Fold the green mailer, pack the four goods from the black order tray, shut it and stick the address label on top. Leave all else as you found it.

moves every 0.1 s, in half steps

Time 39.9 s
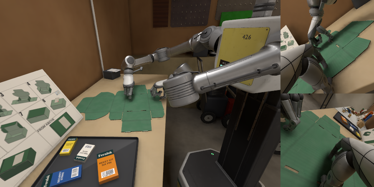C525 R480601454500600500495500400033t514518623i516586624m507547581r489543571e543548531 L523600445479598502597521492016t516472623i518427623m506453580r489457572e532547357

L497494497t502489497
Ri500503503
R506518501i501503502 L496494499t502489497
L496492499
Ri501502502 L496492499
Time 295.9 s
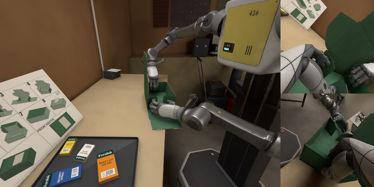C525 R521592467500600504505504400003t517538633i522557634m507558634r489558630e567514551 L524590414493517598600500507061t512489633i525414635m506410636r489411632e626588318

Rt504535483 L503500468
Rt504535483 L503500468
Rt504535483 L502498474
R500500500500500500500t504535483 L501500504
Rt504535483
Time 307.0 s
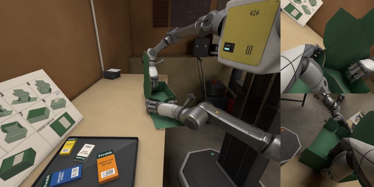C525 R520593467500600504505504400003t516536634i524555633m506556632r489557630e567514550 L525590417499517598600500501104t507530621i525368620m507370624r489370620e620587315

Rt505538482 Lt497497501
Rt505538482 Lt497497501
Rt505538482 Lt497497501
Rt505538482 Lt497497501
Rt505538482 Lt497497501
Rt505538482 Lt497497501
Rt505538482 Lt497497501
Rt505538482 Lt497497501
Rt505538482 Lt497498501
Rt505538482 Lt499499500m500501500
Rt505538482 Lt500501500m500499500
Rt505538482 Li500499499m500499499r500499499
Rt505538482 Lt500501499i500498498m500499499r500498499
Rt505538482 Lt500501499i500498498m500499498r500498498
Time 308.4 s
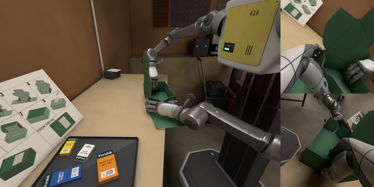C525 R520593467500600504505504400003t516536634i523554633m506556632r489557630e567515550 L525590417499517599600500501104t506532619i525367619m507369623r489368619e620587316

Rt505538482 Lt500503497i500497497m500497497r500497497
Rt505538482 Lt499507495i500494495m500492493r500492493
Rt505538482 Lt499509494i500493495m500489490r500492492
Rt505538482 Lt499506495r500492493
Rt505538482 Lt500502498i500497498
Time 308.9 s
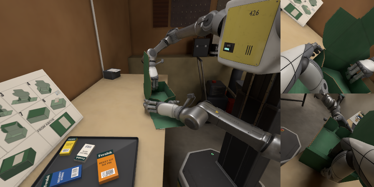C525 R520593467500600504505504400003t516536634i523554633m506556632r489557630e567515550 L525590417499517599600500501104t506539615i525359613m507357612r488358609e621587316

Rt505538482
Rt505538482 L498500498i500499499
Rt505538482 L502500484
Rt505538482 L504500466
Rt505538482 L505498450
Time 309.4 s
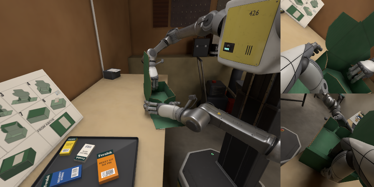C525 R520593467500600504505504400003t516536634i523555633m506556632r489557630e567515550 L526590413499517598600500501104t506539615i525358612m507357612r488357609e621586313

Rt505538482 L508498436
Rt505538482 L512498427502498500500
Rt505538482 L513496425
Rt505538482 L513494433500502502500
Rt505538482 L512488445494506507500
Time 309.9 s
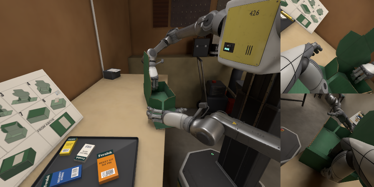C525 R520593467500600504505504400003t516536634i523554633m506556632r489557630e567515550 L529589396498517599600501502104t506539615i525358612m507357612r488357609e624577294

Rt505538482 L510484463489512512500
Rt505538482 L508476483486516517500
Rt505538482 L508474494485518519500
Rt505538482 L509474496483518519500
Rt505538482 L510476494483520519500
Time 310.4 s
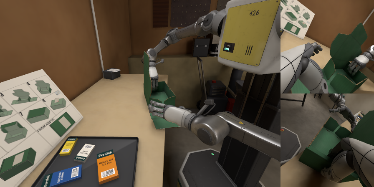C525 R520593467500600504505504400003t516536634i523554633m506556632r489557630e567515550 L532583390509532594597517485104t506539615i525358612m507357612r488357609e615564279

Rt505538482 L510476494483520519500
Rt505538482 L507476495485516519500
Rt505538482 L507480497488514516500
Rt505538482 L505484497489512512500
Rt505538482 L503488497492510508500
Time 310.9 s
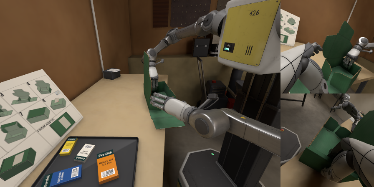C525 R520593467500600504505504400003t516536634i523554633m506556632r489557630e567515550 L534578388515546588591528470104t506539615i525358612m507357612r488357609e604551270

Rt505538482 L502492498
Rt505538482
Rt505538482
Rt505538482
Rt505538482
Rt505538482
Rt505538482
Rt505538482 L498500502
Rt505538482
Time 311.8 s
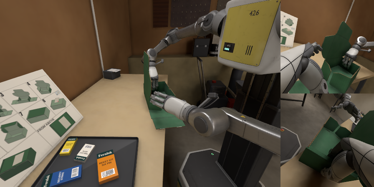C525 R520593467500600504505504400003t516536634i523554633m506556632r489557630e567515550 L534578389516546587590529468104t506539615i525358612m507357612r488357609e602549269

Rt505538482
Rt505538482
Rt505538482
Rt505538482 Lt500498501i500499500
Rt505538482 Lt503473516i501497499m499498502r500499500
Rt505538482 Lt510429522i502495498m499488502r498498501
Rt505538482 Lt517391504i503490495m498482499r496493500
Rt505538482 Lt520392474i503493496m498483496r493487495
